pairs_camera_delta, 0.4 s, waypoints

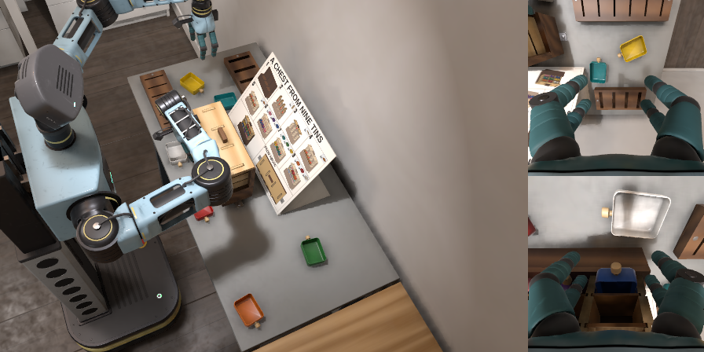R -228 -103 1509, 13 42 90, -42 -80 43, 89, tips 19 -53 131, 19 53 131, -19 50 132, -19 -50 132. L -193 -417 1514, -8 51 86, -41 -80 43, 70, tips 19 43 131, 19 -43 131, -19 -43 131, -19 44 131. Base. Camera 1352, 8 -51 -86

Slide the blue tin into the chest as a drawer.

R: position x=-15 y=+6 z=-5 grip=+1 thumb thumb_x=+0 thumb_y=+0 thumb_z=+0 index index_x=+0 index_y=+0 index_z=+0 middle middle_x=+0 middle_y=+3 middle_z=-1 ring ring_x=+0 ring_y=-3 ring_z=+0 | L: position x=+0 y=+0 z=+0 rotation rx=+0.0 ry=-0.1 rz=+0.0 grip=+1 thumb thumb_x=+0 thumb_y=+0 thumb_z=+0 index index_x=+0 index_y=+0 index_z=+0 middle middle_x=+0 middle_y=+0 middle_z=+0 ring ring_x=+0 ring_y=+0 ring_z=+0 | base forward=+0 left=+0 turn_left=+0.0
